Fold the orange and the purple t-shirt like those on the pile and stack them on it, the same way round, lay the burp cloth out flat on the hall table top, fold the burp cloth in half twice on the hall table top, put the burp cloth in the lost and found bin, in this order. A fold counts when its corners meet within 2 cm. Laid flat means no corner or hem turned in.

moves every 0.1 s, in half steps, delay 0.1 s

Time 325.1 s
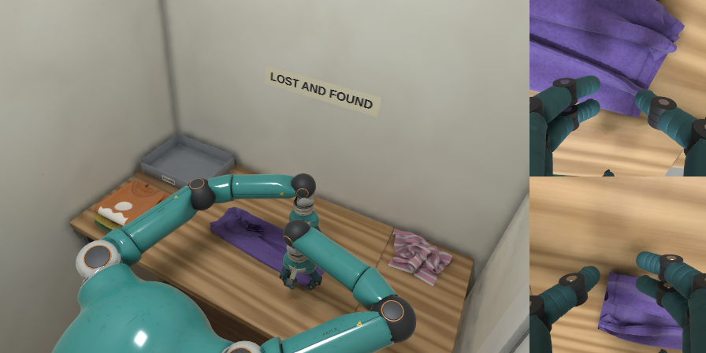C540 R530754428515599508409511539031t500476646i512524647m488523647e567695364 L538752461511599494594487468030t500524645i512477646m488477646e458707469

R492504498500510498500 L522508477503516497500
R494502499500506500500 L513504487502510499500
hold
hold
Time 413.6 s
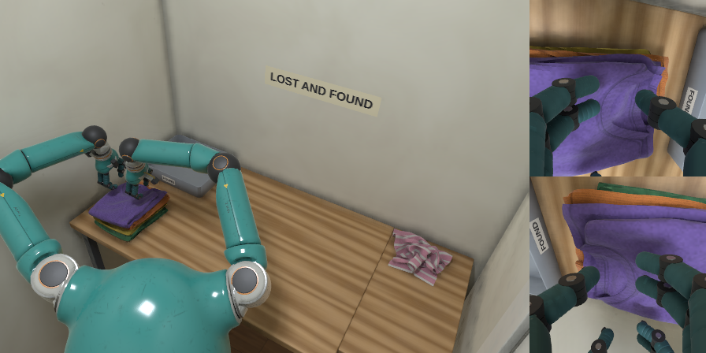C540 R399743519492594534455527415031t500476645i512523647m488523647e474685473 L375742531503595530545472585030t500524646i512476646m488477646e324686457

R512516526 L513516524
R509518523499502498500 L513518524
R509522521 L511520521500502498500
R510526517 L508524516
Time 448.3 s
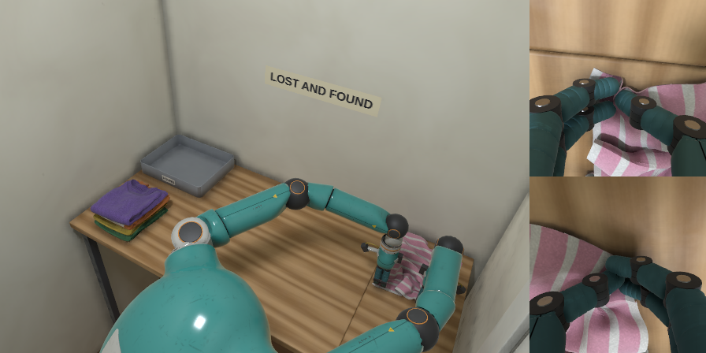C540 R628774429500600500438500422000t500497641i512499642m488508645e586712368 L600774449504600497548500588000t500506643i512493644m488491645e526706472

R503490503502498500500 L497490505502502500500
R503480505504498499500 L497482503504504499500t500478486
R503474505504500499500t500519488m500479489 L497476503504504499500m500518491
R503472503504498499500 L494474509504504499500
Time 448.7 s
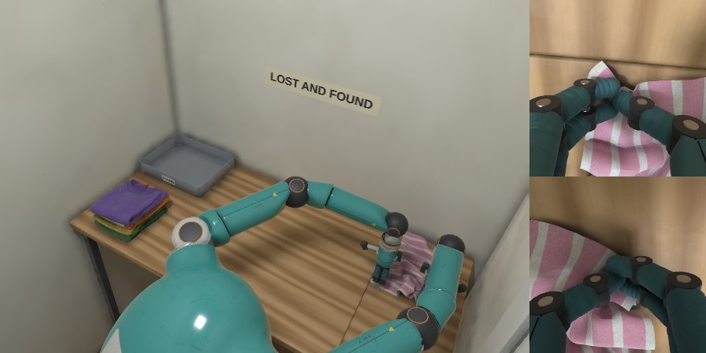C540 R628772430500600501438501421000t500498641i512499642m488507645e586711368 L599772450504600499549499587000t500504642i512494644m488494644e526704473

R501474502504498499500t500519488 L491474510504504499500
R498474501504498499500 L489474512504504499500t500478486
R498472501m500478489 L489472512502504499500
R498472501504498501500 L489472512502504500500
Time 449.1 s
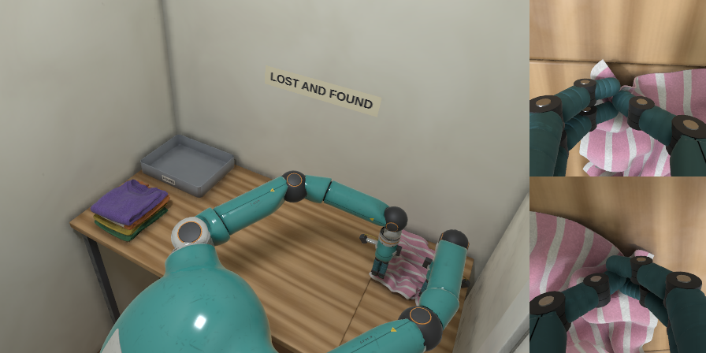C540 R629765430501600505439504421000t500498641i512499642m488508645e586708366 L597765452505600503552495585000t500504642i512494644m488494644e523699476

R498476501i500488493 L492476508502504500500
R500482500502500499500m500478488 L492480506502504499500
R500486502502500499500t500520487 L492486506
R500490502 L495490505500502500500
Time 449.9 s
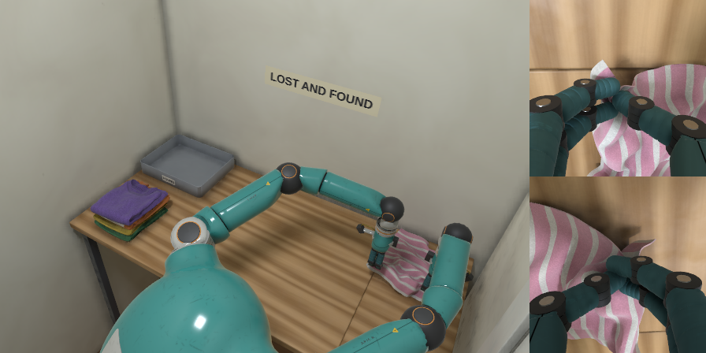C540 R628759431501600507440507420000t500499641i512499642m488507646e586706365 L595759454506600504555494583000t500504642i512494644m488494644e521696478

hold
Ri500487493
hold
R498496500 L498494501502500499500
R498488501502500499500t500520487 L497486505
R497478505505500495500 L495476511504502499500
R496472509505500495500 L493468513507504498500
R493466511506500493500e498476489 L490460516509504496500
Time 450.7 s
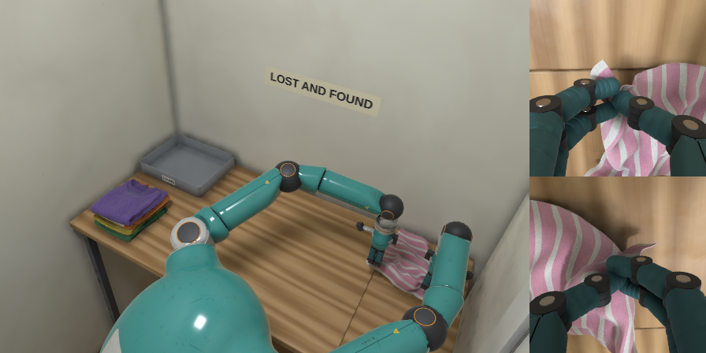C540 R628756432504599509440510420000t500499641i512499642m488507646e586703363 L594755456507600507556491583000t500504642i512494644m488494644e519692479

R489462512506500493500e497472487 L487454521509502496500
R488456516506500491500e495472488 L484452523509502498500
R489458518506500491500 L484454523511504498500
R488458518508500494500 L482454522511504497500
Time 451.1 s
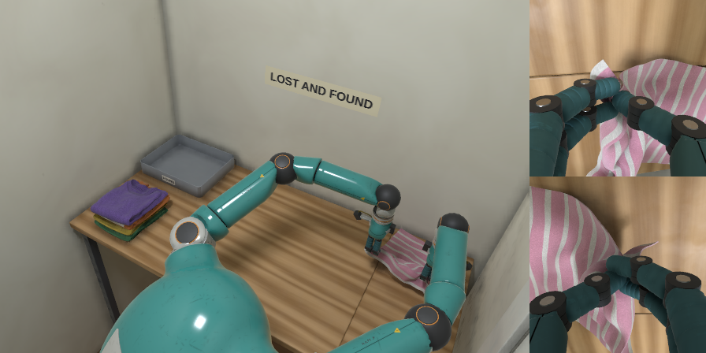C540 R626747435510599514441517421000t500499641i512499642m488507646e586698361 L591745461510599513557483580000t500504642i512494644m488494644e514686481

R484460515508500494500 L483454521509502496500
R482460516508500494500 L481456520507500496500
R481460518507500496500 L478458523507500496500
R481462520507500496500 L475458525508500494500
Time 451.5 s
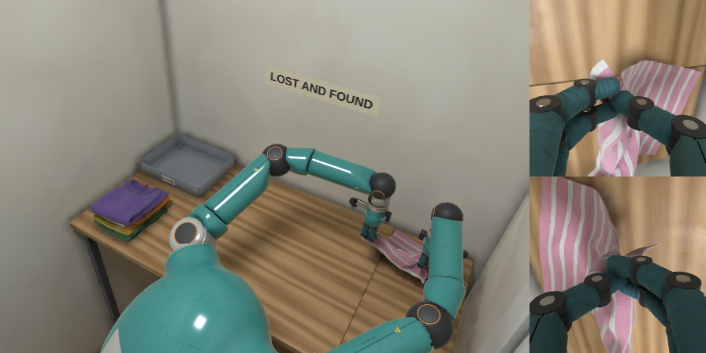C540 R622738439514597520442524422000t500499641i512499642m488507646e585694360 L587735466514597520557476578000t500504642i512494644m488494644e509680484

R478466523508500494500 L473456526508500494500
R475466525508500494500 L474456524507500496500
R472462524507500496500e488474505 L475460525507500496500
R472462524507500496500 L474462523507500496500e467476510
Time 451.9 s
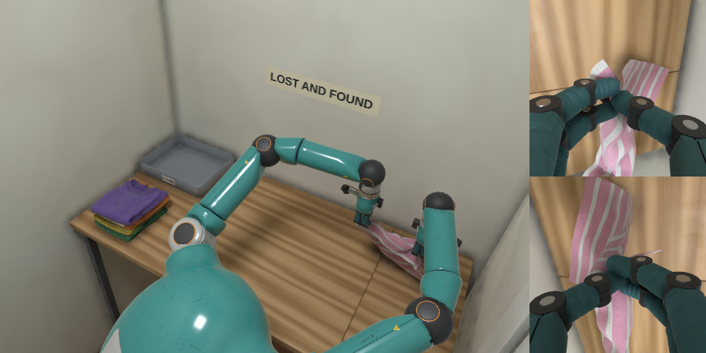C540 R617730444519595525443531424000t500499641i512499642m488507646e583689361 L581726471518595525556469577000t500504642i512494644m488494644e501676488

R472462522507500496500 L470462524507500496500
R470466522507500496500 L466464523507500496500
R468468521507500496500 L465466525507500496500
R468468521505500495500 L465466525507500498500
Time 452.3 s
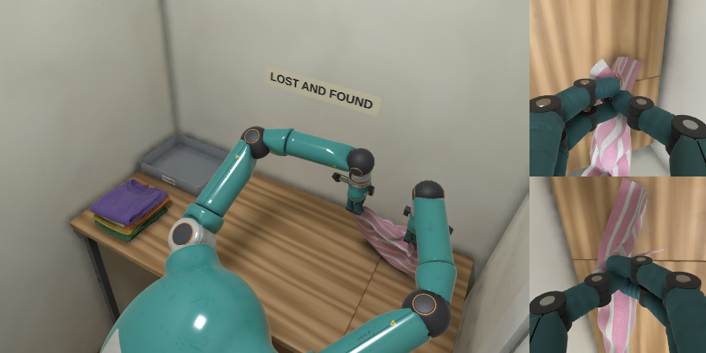C540 R611722449522593530444537426000t500499641i512499642m488507646e581685362 L575718477522593530555463575000t500504642i512494644m488494644e493671491

R468466521505500495500 L466466523505500497500e470502522
R466470521505500497500 L466470523505500497500e470506524
R466470521505500497500 L463474526505500497500
R464470522505500495500 L461470524505500497500i500518491
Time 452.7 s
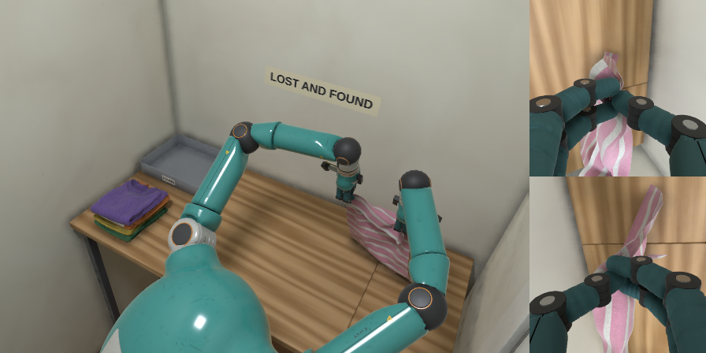C540 R605716454525591533445541427000t500499641i512499642m488507646e579682363 L568711482524591534554459573000t500504642i512494644m488494644e488672495

R461472524505500495500 L459470523505500497500
R461472524505500497500 L460470521505500495500
R463474524505500497500 L461470524505500497500
R464476520505500497500 L464472522505500497500
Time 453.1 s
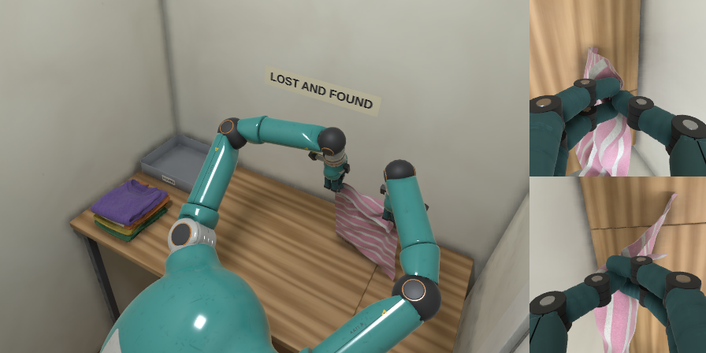C540 R596709460528589537447546429000t500499641i512499642m488507646e575678367 L558704488527589537553454571000t500504642i512494644m488494644e476671499

R467478517505500497500 L467476517505498497500e474510514
R474484512e486484505 L472482512504498499500e483512512
R484490508502500499500 L480488507
R493494502 L489494503t500478486
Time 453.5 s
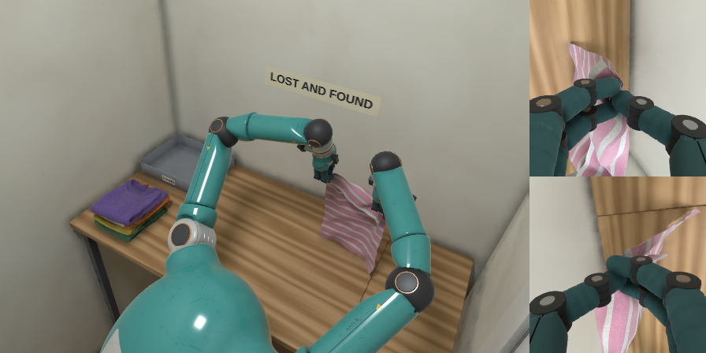C540 R589704463530587539448549430000t500499641i512499642m488507646e572675369 L552699491529587540551451570000t500504642i512494644m488494644e472672502

R498500500 L496498501
hold
R500500500 L500500500500500498500
hold
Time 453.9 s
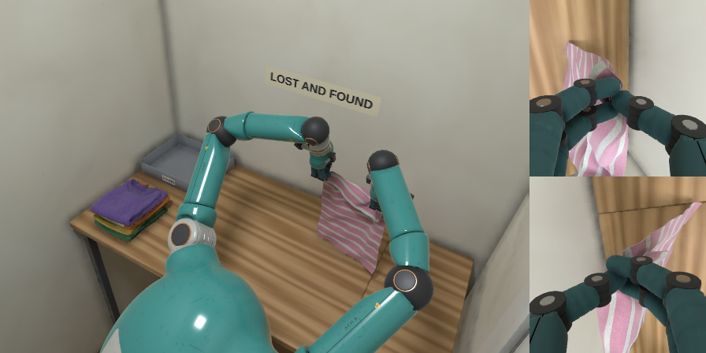C540 R589704463530587540448550431000t500499641i512499642m488507646e572675369 L551698491528587540551451570000t500504642i512494644m488494644e471672502

hold
hold
hold
hold
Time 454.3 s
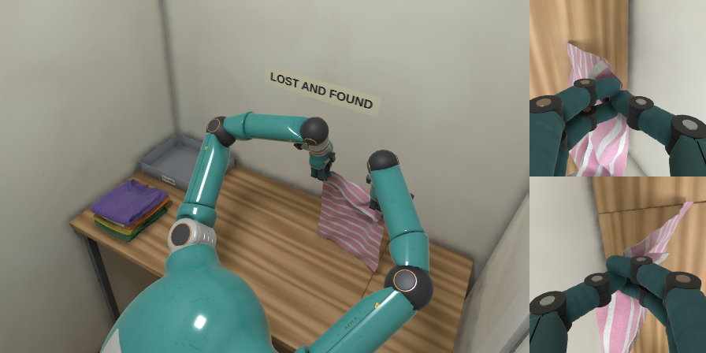C540 R589704463530587540448550431000t500499641i512499642m488507646e572675369 L551698491529587541551450570000t500504642i512494644m488494644e471672502

hold
hold
hold
hold
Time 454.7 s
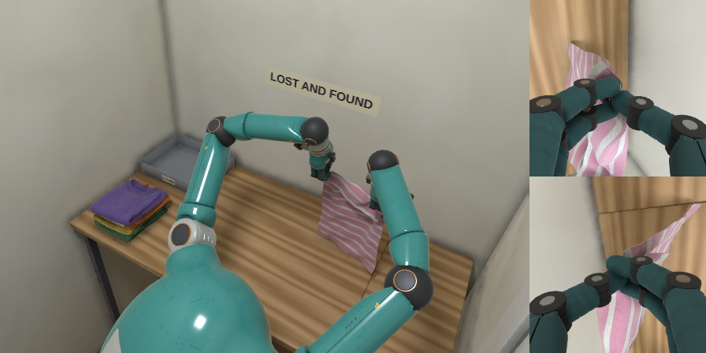C540 R589704463530587540448550431000t500499641i512499642m488507646e572675369 L551698491529587541551450570000t500504642i512494644m488494644e471672502

hold
hold
hold
hold
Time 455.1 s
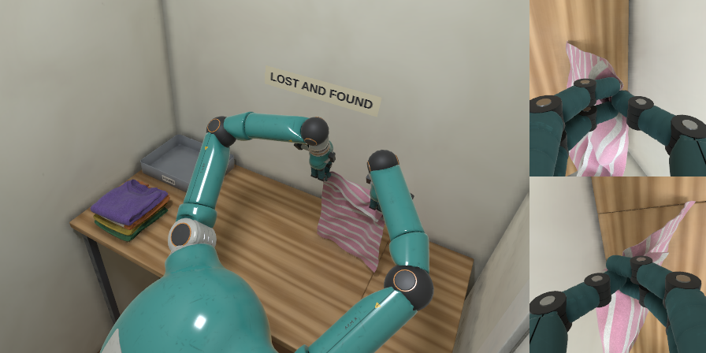C540 R589704463530587540448550431000t500499641i512499642m488507646e572675369 L551698491529587541551450570000t500504642i512494644m488494644e471672502

hold
hold
hold
hold
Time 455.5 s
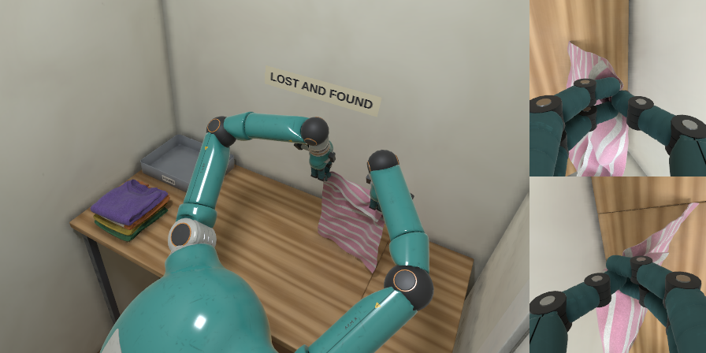C540 R589704463530587540448550431000t500499641i512499642m488507646e572675369 L551698491529587541551450570000t500504642i512494644m488494644e471672502

hold
hold
hold
hold
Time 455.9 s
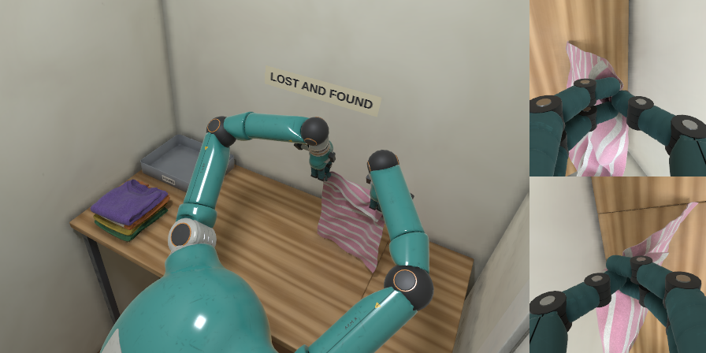C540 R589704463530587540448550431000t500499641i512499642m488507646e572675369 L551698491529587541551450570000t500504642i512494644m488494644e471672502

hold
hold
hold
hold
hold
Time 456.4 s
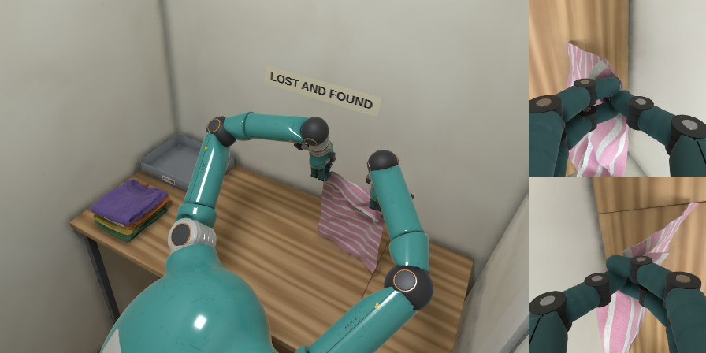C540 R589704463530587540448550431000t500499641i512499642m488507646e572675369 L551698491529587541551450570000t500504642i512494644m488494644e471672502

R501498496500502500500 L502498500500502500500
R504498491500504498500 L502494500500506500500
R506494485502506499500 L502490500502508500500
R505492481502508499500 L504484501502508499500
R506488477500512498500 L506480501500510498500
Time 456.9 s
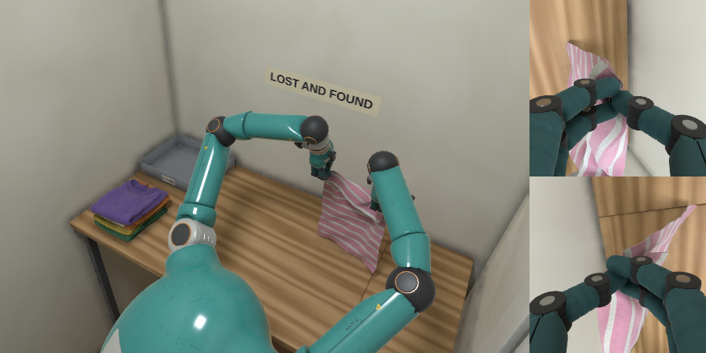C540 R590703461532586540446551433000t500499641i512499642m488507646e573674366 L551697492531586540554450567000t500504642i512494644m488494644e471672502

R507488473500514500500 L507478504500512498500
R507488473500512500500 L505476503502514499500
R506488475500512498500 L506476501502514499500
R506490477502512499500 L506476501502512499500
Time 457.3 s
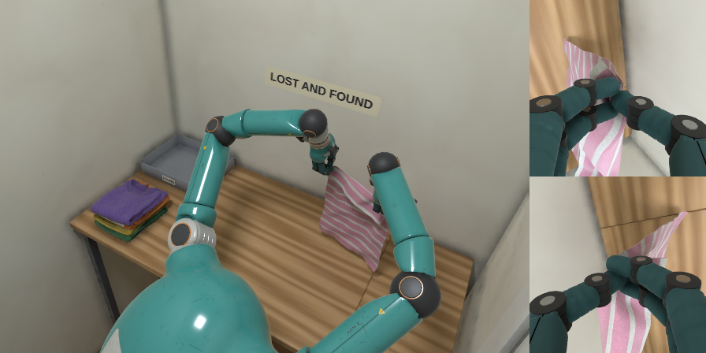C540 R591700455536586537440551439000t500499641i512499642m488507646e573672362 L553692492535586538560448561000t500504642i512494644m488494644e470672502

R503492480502510499500 L506480501502510499500
R504496484500508500500 L506488501500508498500
R502498490500506500500 L504492501
R501498494 L501496502500502500500
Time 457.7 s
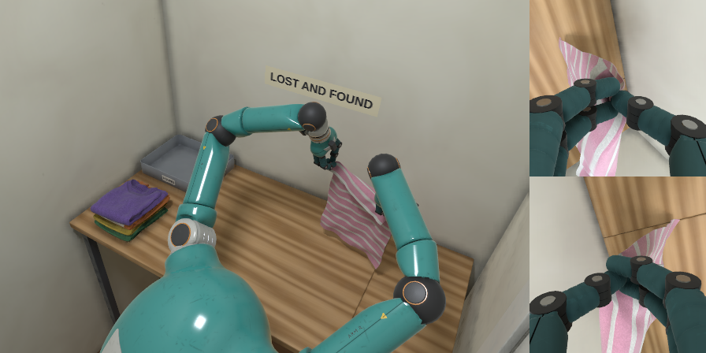C540 R592699451539585535436553444000t500499641i512499642m488507646e573671359 L554688492539585536563447557000t500504642i512494644m488494644e470671501

Lm500519491
R500500500
hold
hold
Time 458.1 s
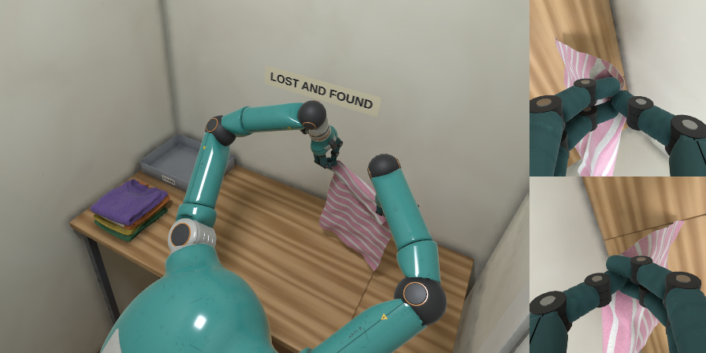C540 R592699451540585535436553444000t500499641i512499642m488507646e573671359 L554688492539585535564447556000t500504642i512494644m488494645e470671501

Lm500518490
hold
hold
L500500500 B499502505
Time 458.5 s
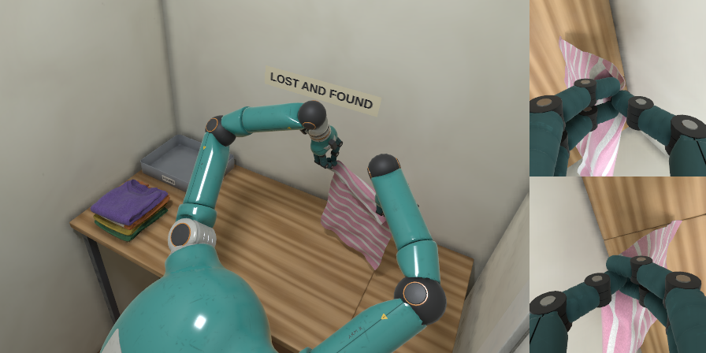C540 R592699451540585535436553444000t500499641i512499642m488507646e573671359 L554688492539585535564447556000t500504642i512494644m488494644e470671501

B497506516
B494512532
B492518547
B490522557
